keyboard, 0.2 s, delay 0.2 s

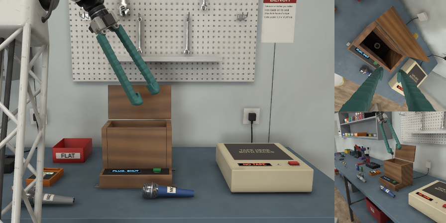R -81 140 1102, 49 87 3, 70 -42 58, 56. Camera 471, 0 18 98, 100 0 0

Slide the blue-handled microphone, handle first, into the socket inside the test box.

> d9 f39 s35 k8 q7 l8
